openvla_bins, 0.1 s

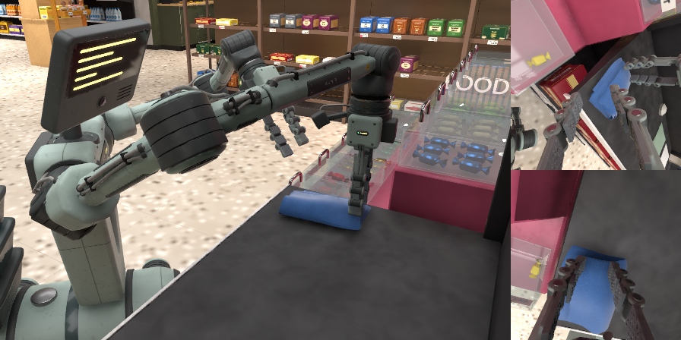R 186 52 760, -1 92 38, -39 35 -85, 39. L 76 -58 879, 46 87 -16, 48 -39 -78, 44. Camera 1350, -1 -91 -41

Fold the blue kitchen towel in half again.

127 121 128 128 128 128 86 126 132 125 124 120 121 10
